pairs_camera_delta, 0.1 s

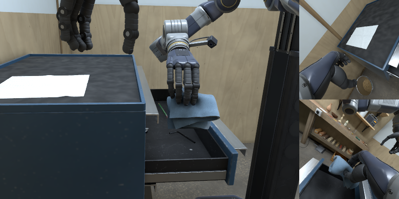R 97 1 621, 1 100 -4, 5 -4 -100, 13, tips 18 34 124, 21 63 125, 4 61 126, -13 57 122, -27 57 109. L -68 -87 387, -2 95 31, 92 14 -37, 60, tips 15 -9 124, 21 -84 125, 4 -84 125, -13 -85 122, -27 -87 109. Camera 373, 2 -95 -31

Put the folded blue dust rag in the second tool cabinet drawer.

R: position x=-1 y=+32 z=+13 rotation rx=-5.3 ry=-0.1 rz=+0.0 grip=-13 thumb thumb_x=-2 thumb_y=+16 thumb_z=-5 index index_x=-1 index_y=-9 index_z=-3 middle middle_x=+0 middle_y=-7 middle_z=-3 ring ring_x=+0 ring_y=-1 ring_z=-1 little little_x=+0 little_y=+0 little_z=+0 | L: position x=+0 y=+0 z=+0 grip=+1 thumb thumb_x=+0 thumb_y=+1 thumb_z=+0 index index_x=+0 index_y=+0 index_z=+0 ring ring_x=-1 ring_y=+1 ring_z=+0 little little_x=-1 little_y=+0 little_z=+0
